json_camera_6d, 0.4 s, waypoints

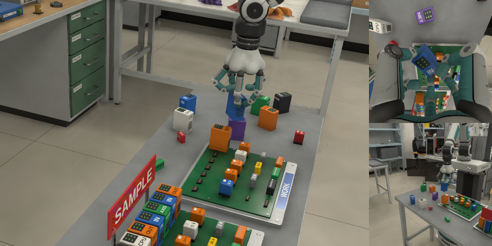R 149 -63 1296, -8 89 46, 31 46 -84, 41, tips 0 -49 146, 26 -9 109, 11 15 147, -10 15 146, -25 -8 108. Base. Camera 685, 8 -89 -46
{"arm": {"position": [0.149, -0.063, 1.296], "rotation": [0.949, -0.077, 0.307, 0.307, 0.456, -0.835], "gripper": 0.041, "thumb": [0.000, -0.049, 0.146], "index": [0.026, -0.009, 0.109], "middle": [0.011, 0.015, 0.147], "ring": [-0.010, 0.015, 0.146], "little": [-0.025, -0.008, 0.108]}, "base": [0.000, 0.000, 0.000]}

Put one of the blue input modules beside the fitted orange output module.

{"arm": {"position": [0.121, -0.046, 1.268], "rotation": [0.569, -0.337, 0.750, 0.818, 0.321, -0.477], "gripper": 0.026, "thumb": [0.000, -0.044, 0.145], "index": [0.026, -0.009, 0.109], "middle": [0.010, 0.013, 0.146], "ring": [-0.009, 0.011, 0.144], "little": [-0.026, -0.008, 0.109]}, "base": [0.000, 0.000, 0.000]}
